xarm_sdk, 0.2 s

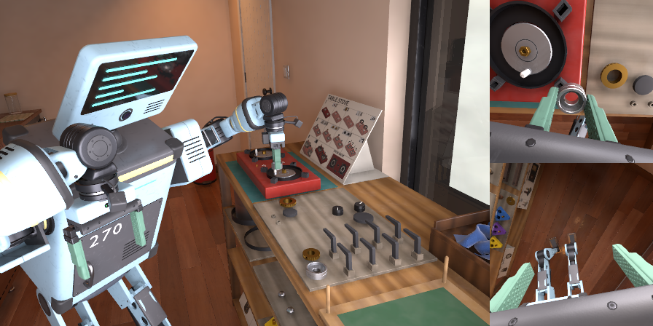R 352 -175 1110, 0 0 -100, 0 -100 0, 110. L 236 549 1027, 0 -1 -100, 65 -76 1, 37. Base. Camera 929 -491 1479, -59 74 -33, 79 60 -8
right.set_servo_cartesian([351.8, -175.3, 1109.5, -179.9, 0.0, 0.0])
right.set_gripper_position(850)
left.set_servo_cartesian([236.0, 549.0, 1026.9, 179.7, 0.2, 40.8])
left.set_gripper_position(286)
base.move(0.0, 0.0, 0.0)

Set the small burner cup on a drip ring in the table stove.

right.set_servo_cartesian([351.6, -175.1, 1109.8, -180.0, 0.0, 0.0])
left.set_servo_cartesian([222.9, 594.7, 1026.8, 180.2, 0.0, 46.4])
left.set_gripper_position(209)
